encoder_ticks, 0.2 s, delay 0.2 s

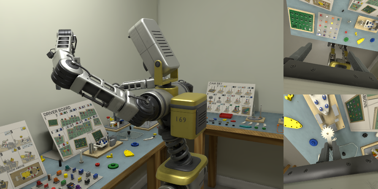R joints 95 43 -100 79 -85 84 -44, 524 -255 157, 0 0 -100, 98 -17 0, 11. L joints 134 43 -97 86 -59 115 -133, 403 236 463, 0 0 -100, 0 -100 0, 110. Torso joints 447. Base. Camera -470 1035 629, 52 -83 -19, -85 -52 -2
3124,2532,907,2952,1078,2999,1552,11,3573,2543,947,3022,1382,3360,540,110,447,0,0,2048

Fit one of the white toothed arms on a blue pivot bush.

3098,2353,930,2792,1077,3007,1210,0,3573,2542,947,3022,1382,3360,540,110,447,0,0,2048
